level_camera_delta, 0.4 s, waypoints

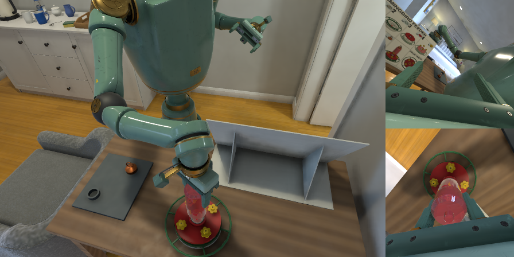R -20 545 320, 0 100 -1, -69 0 72, 55. L 185 409 953, -48 -8 -87, -70 -57 44, 110. Base. Camera 715, -4 69 72, 100 6 0

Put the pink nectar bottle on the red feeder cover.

R501505500500607499489 L500500500 B500500500
